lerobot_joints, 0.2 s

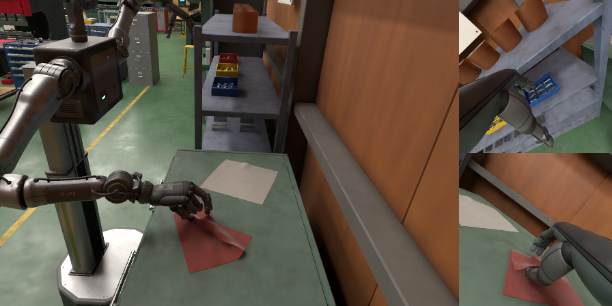R joints -8 68 107 54 -19 13, 597 -564 1114, 54 9 -83, 82 13 55, 40, tips 18 26 148, 28 84 149, 7 84 149, -12 48 79, -25 46 71. L joints 42 118 129 111 -78 48, 399 407 1497, 0 0 -100, -100 0 0, 114, tips 18 13 147, 25 -124 148, 5 -125 149, -15 -125 145, -33 -123 122. Torso joints 896. Camera 681 -1287 1707, 0 88 -47, 100 2 5
{"right_j1.pos": -7.8, "right_j2.pos": 67.7, "right_j3.pos": 107.1, "right_j4.pos": 54.1, "right_j5.pos": -19.2, "right_j6.pos": 13.3, "right_grip.pos": 35, "right_thumb_x.pos": 18.0, "right_thumb_y.pos": 26.3, "right_thumb_z.pos": 148.1, "right_index_x.pos": 28.5, "right_index_y.pos": 83.7, "right_index_z.pos": 149.2, "right_middle_x.pos": 7.1, "right_middle_y.pos": 83.9, "right_middle_z.pos": 149.0, "right_ring_x.pos": -11.6, "right_ring_y.pos": 47.6, "right_ring_z.pos": 78.8, "right_little_x.pos": -25.5, "right_little_y.pos": 46.3, "right_little_z.pos": 71.1, "left_j1.pos": 41.6, "left_j2.pos": 117.5, "left_j3.pos": 129.5, "left_j4.pos": 111.0, "left_j5.pos": -77.6, "left_j6.pos": 47.7, "left_grip.pos": 100, "left_thumb_x.pos": 17.9, "left_thumb_y.pos": 12.6, "left_thumb_z.pos": 147.0, "left_index_x.pos": 25.1, "left_index_y.pos": -124.1, "left_index_z.pos": 148.4, "left_middle_x.pos": 4.8, "left_middle_y.pos": -124.5, "left_middle_z.pos": 149.1, "left_ring_x.pos": -14.9, "left_ring_y.pos": -125.2, "left_ring_z.pos": 144.7, "left_little_x.pos": -33.4, "left_little_y.pos": -123.0, "left_little_z.pos": 122.4, "t1.pos": 895.9}

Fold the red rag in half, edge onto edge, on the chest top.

{"right_j1.pos": -3.1, "right_j2.pos": 70.4, "right_j3.pos": 106.8, "right_j4.pos": 59.4, "right_j5.pos": -28.9, "right_j6.pos": 12.0, "right_grip.pos": 39, "right_thumb_x.pos": 18.7, "right_thumb_y.pos": 21.5, "right_thumb_z.pos": 148.8, "right_index_x.pos": 27.8, "right_index_y.pos": 84.5, "right_index_z.pos": 148.7, "right_middle_x.pos": 7.6, "right_middle_y.pos": 84.9, "right_middle_z.pos": 148.9, "right_ring_x.pos": -11.6, "right_ring_y.pos": 47.6, "right_ring_z.pos": 78.9, "right_little_x.pos": -25.3, "right_little_y.pos": 46.4, "right_little_z.pos": 71.2, "left_j1.pos": 41.6, "left_j2.pos": 117.5, "left_j3.pos": 129.4, "left_j4.pos": 111.0, "left_j5.pos": -77.5, "left_j6.pos": 47.7, "left_grip.pos": 100, "left_thumb_x.pos": 17.9, "left_thumb_y.pos": 12.6, "left_thumb_z.pos": 147.0, "left_index_x.pos": 25.1, "left_index_y.pos": -124.1, "left_index_z.pos": 148.4, "left_middle_x.pos": 4.8, "left_middle_y.pos": -124.5, "left_middle_z.pos": 149.1, "left_ring_x.pos": -14.9, "left_ring_y.pos": -125.2, "left_ring_z.pos": 144.7, "left_little_x.pos": -33.4, "left_little_y.pos": -122.9, "left_little_z.pos": 122.4, "t1.pos": 895.9}
